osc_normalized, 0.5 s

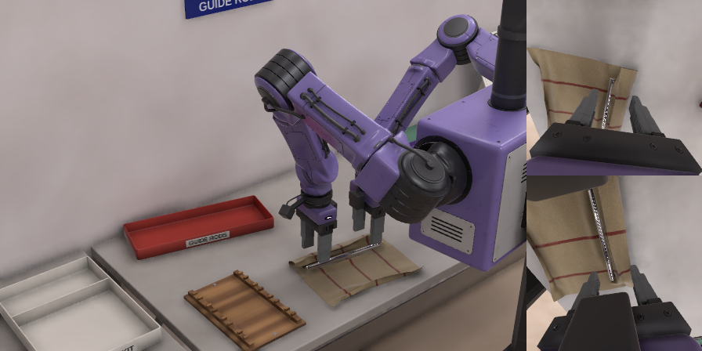R 381 -42 846, 1 0 -100, 96 -27 1, 57. L 418 96 845, 0 0 -100, 97 -26 0, 57. Base. Camera -582 1209 1815, 64 -61 -46, -70 -72 -2

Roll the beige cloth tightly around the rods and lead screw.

[0.025, -0.006, -0.104, 0.000, 0.000, 0.000, -0.22, 0.023, -0.007, -0.106, 0.000, 0.000, -0.005, -0.20, 0.000, 0.000, 0.000]
